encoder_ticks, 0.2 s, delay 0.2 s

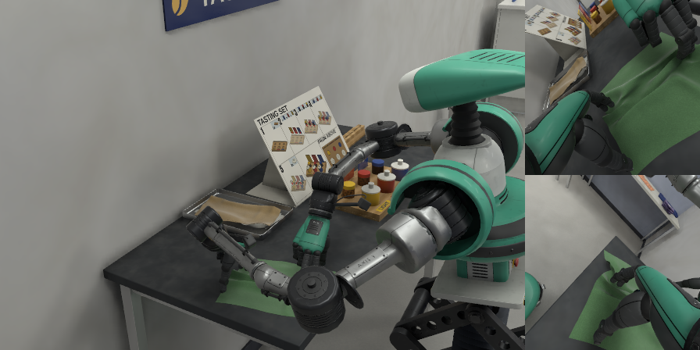R joints 85 19 -89 108 77 -55 -6, 350 140 853, 3 -2 -100, -7 100 -3, 87, tips 14 -3 124, 24 98 126, 6 99 125, -10 40 66, -21 39 59. L joints 60 56 -48 88 100 -79 -66, 520 251 857, 4 2 -100, -6 100 2, 91, tips 15 7 124, 24 -99 125, 6 -100 125, -10 -40 66, -21 -39 60. Torso joints 212. Base. Camera -141 1237 1676, 46 -78 -42, -87 -49 -3
3014,2258,1032,3278,2927,1421,1984,87,14,-3,124,24,98,126,6,99,125,-10,40,66,-21,39,59,2730,2688,1504,3047,3190,1149,1298,91,15,7,124,24,-99,125,6,-100,125,-10,-40,66,-21,-39,60,212,0,0,2048

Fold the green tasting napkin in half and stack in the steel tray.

3010,2209,1035,3239,2923,1421,1996,61,15,6,124,24,79,125,6,80,125,-10,40,66,-21,39,59,2736,2659,1497,3053,3176,1154,1330,53,15,-16,124,24,-79,126,6,-81,125,-10,-40,66,-21,-39,59,212,0,0,2048
